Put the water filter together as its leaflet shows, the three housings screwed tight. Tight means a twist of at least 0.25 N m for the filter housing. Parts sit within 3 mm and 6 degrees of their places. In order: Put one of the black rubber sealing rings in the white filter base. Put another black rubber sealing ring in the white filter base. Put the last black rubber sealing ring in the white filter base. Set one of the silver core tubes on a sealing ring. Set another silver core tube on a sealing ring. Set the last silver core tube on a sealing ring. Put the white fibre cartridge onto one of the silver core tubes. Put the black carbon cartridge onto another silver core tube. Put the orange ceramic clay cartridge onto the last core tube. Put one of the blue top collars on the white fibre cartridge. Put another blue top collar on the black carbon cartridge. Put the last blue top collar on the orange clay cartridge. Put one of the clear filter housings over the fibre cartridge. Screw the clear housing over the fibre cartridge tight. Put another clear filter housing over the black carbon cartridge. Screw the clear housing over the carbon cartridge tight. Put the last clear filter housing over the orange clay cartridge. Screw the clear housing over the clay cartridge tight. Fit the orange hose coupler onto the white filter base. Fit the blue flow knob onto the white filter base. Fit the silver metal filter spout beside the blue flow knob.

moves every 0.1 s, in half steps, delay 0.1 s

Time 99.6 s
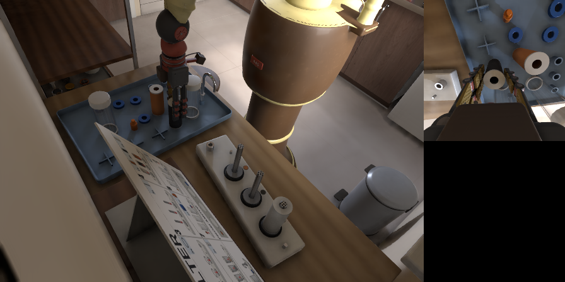C550 R482657413500600500453500588045e519493440

hold
hold
hold
R500496502500500500490
hold
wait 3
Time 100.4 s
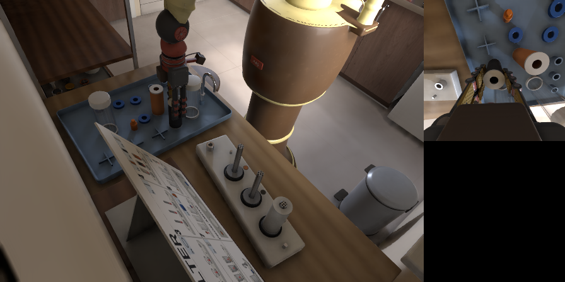C550 R482657413500600500453500588042e519493440

hold
hold
R500482502
R502464502
R505434495
R513412490
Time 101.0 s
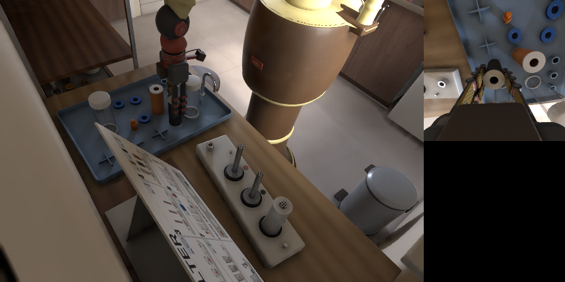C550 R482653413500600500453500588041e520491441

R520396475
R531396463
R541404449
R547412438
R554422431
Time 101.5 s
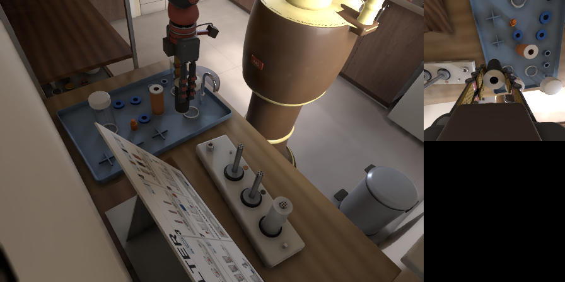C550 R489629404499600500453500588041e534475444

R556426429
R562434426
R563438422
R567450417
R568458415
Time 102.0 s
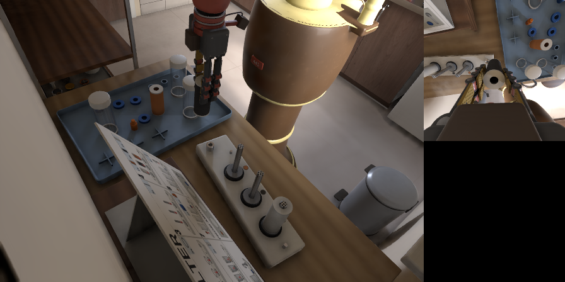C550 R504613385499600500453500588041e548466442

R570470413
R572478410
R572490410
R572500410
R572512412
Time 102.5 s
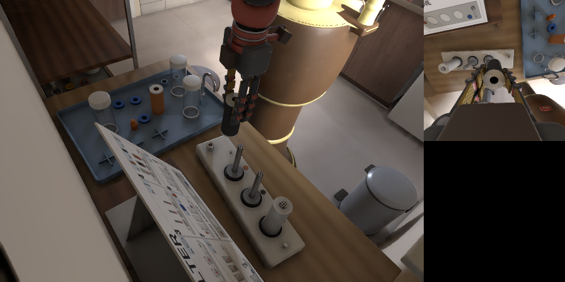C550 R521608362500600500453499588041e557467433

R570518415
R562520426
R552520440
R534516458
R521510477
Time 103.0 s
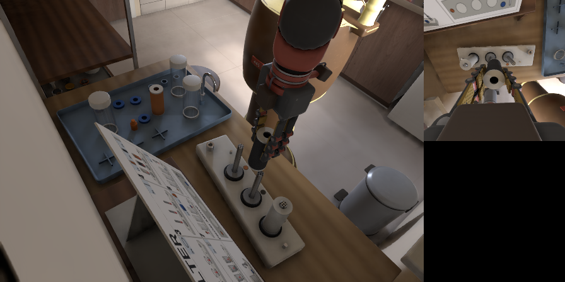C550 R537613343500600500453500588041e562474420

R509502491
hold
hold
hold
R502500502
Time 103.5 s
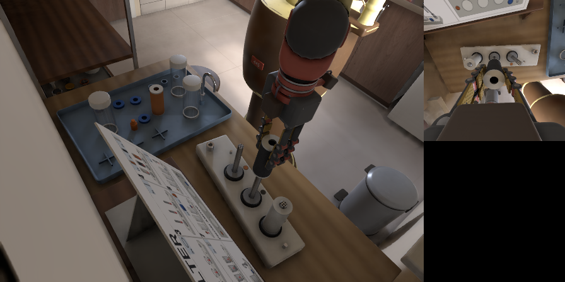C550 R538614340500600499453501588041e563476417

R502504502
R500508502
R500510502
R501510504
R501510504
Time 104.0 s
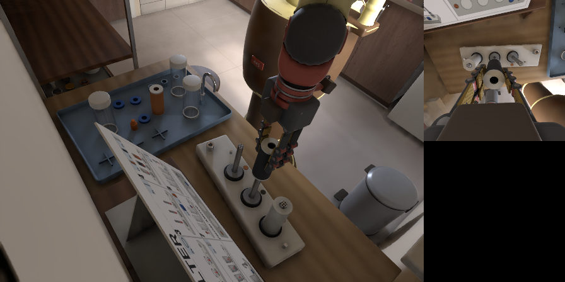C550 R538617340500600500453500588041e563477416

R501512504
R500518502
R500530502
R500542502
R501554504
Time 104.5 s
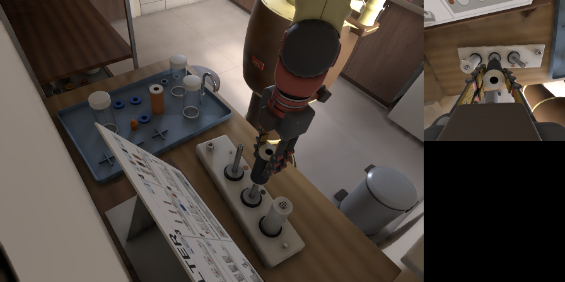C550 R538623340500600500453500588041e562480414

R501560504
R501562504
R501558504
R500548502
R501538504
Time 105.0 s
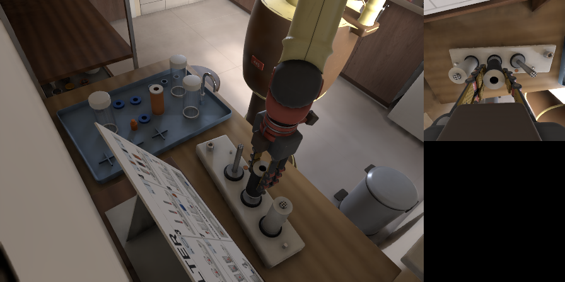C550 R538639340500600500453500588041e560490408

R501526504
R501518504
R500508502
R500504502
hold
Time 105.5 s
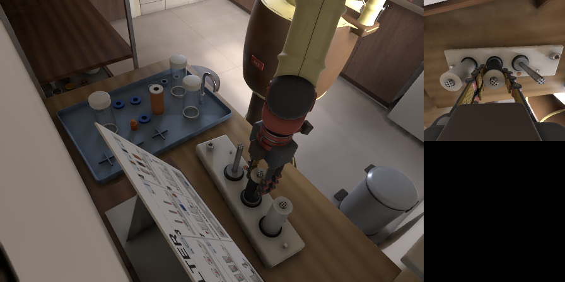C550 R538645340500600500453501588041e559495405

hold
R501502504500500500514
R501502504500500500512
hold
hold
hold
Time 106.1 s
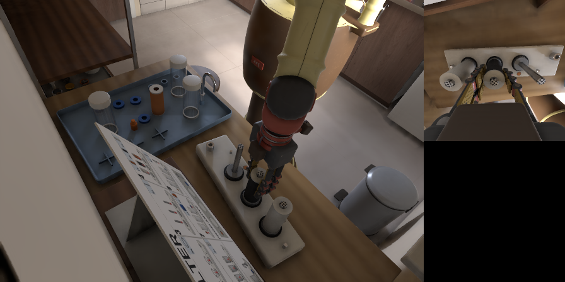C550 R538646340500600500453500588045e559495405

hold
hold
hold
R500488502
R500476502
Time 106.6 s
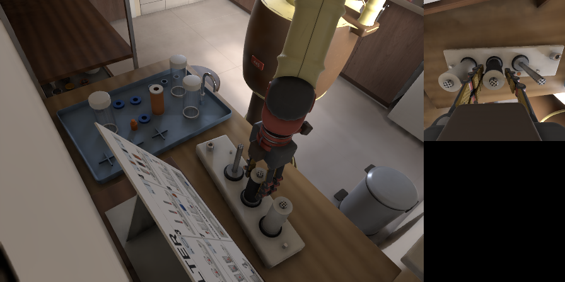C550 R538646340500600500453500588054e559495405

R500458502
R501440504
R495424509
R489418520
R473426534
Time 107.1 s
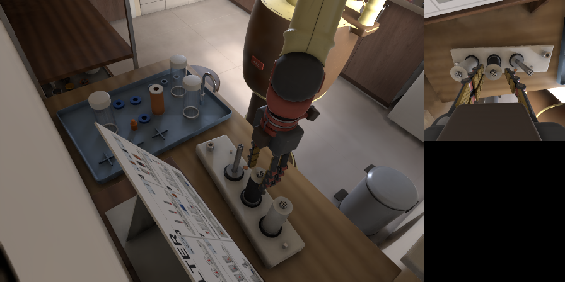C550 R538633341500600499453501588054e560488409

R457446553
R444470569502500500506
R435494580
R430508587
R428516590
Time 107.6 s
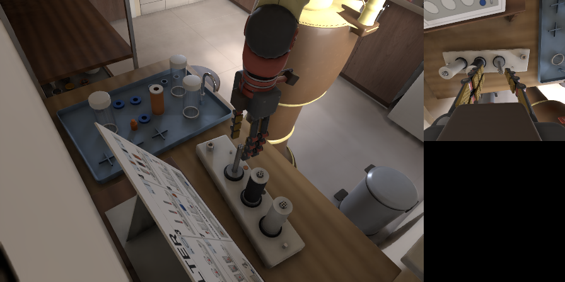C550 R525625356500600499453501588056e556478420

R428516590
R430516587
R430516589
R430516587
R430516589
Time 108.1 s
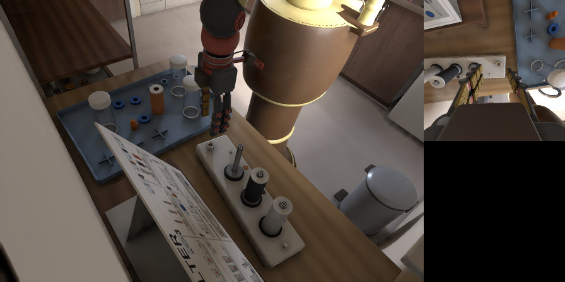C550 R507630378501600499453501588060e545477430

R430516587
R428516588
R428516588
R428518590
R430518589
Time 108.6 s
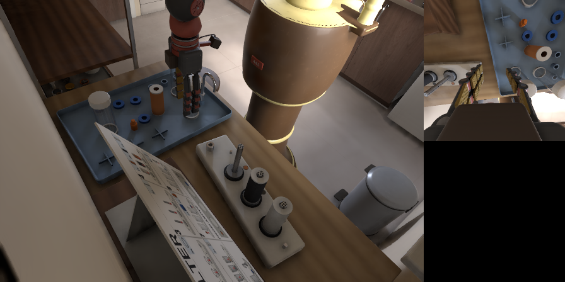C550 R488635400501600499453501588060e533478439

R430516587
R430516587
R433516581
R442514569
R457510553
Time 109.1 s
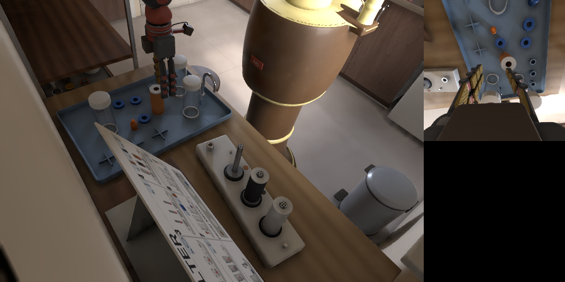C550 R471640421501600499453501588060e522482450

R473504536
R485500520
hold
R500498502
hold
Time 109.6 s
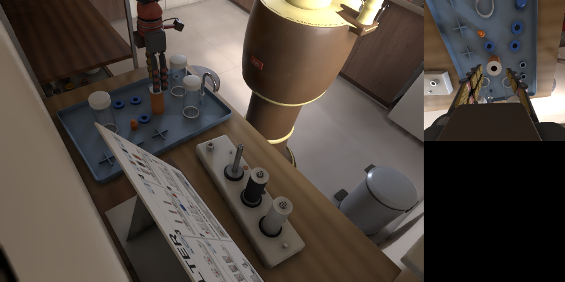C550 R465641428500600500453500588060e517484454

hold
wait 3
R502498500
hold
hold
hold
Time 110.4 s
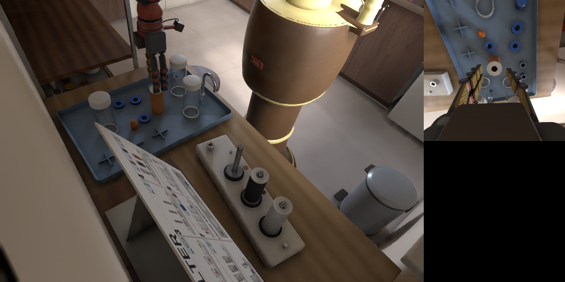C550 R465641427500600500453500588060e517484454

R502514502
R502534502
R502548502
R500546500
R500542502
R502538502
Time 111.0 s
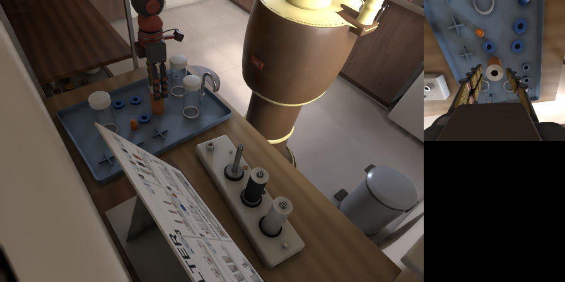C550 R465650427500600500453500588060e513490451

R502528502
R500518502
R502508502
hold
R502498502
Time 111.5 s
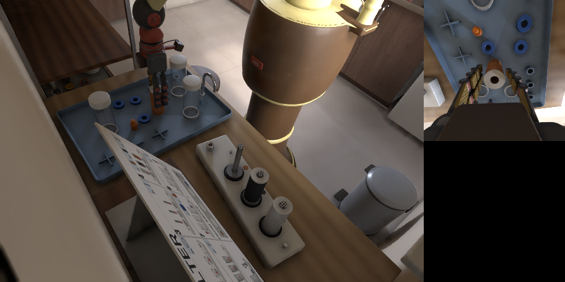C550 R465657427500600500453500588060e510495450

R500496502500500500475
hold
R500496502
R502498502
hold
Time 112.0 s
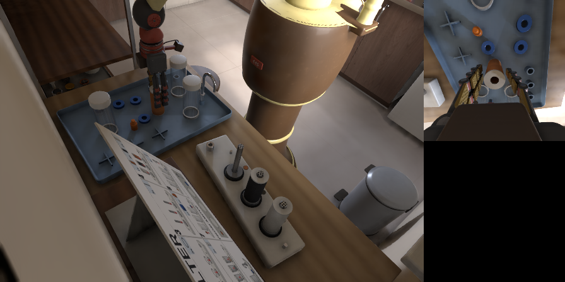C550 R465657427500600500453500588059e510495450

hold
hold
hold
hold
R502496502500500500492
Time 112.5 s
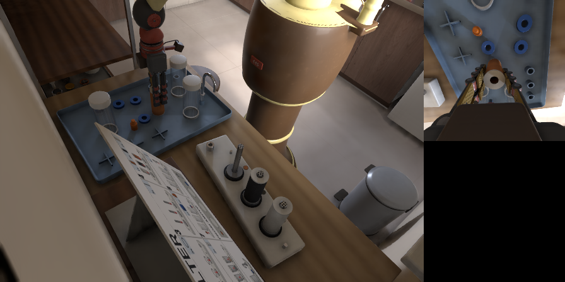C550 R465657427500600500453500588041e510496450

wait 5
R500484502
R502466500
R505434495
R515410490
R523394476
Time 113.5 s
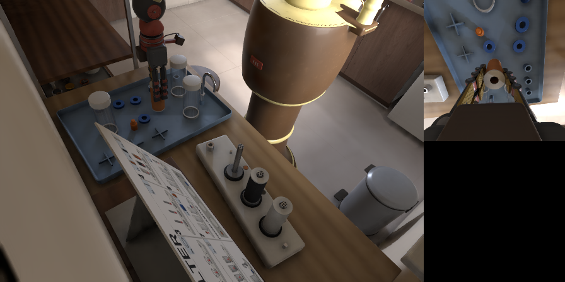C550 R466649426500600500453500588041e513491451

R535396464500500500500
R545404451
R554412443
R559418437
R563424434
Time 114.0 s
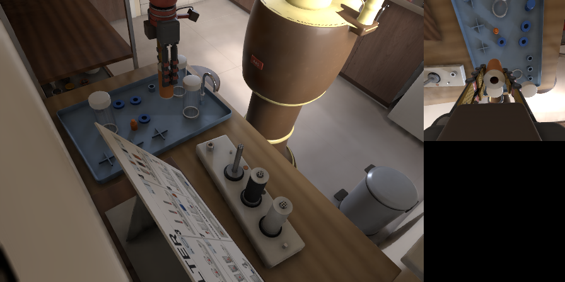C550 R476625415499600500453499588041e529474451

R567434431
R570440429
R574450426
R575458422
R577470420
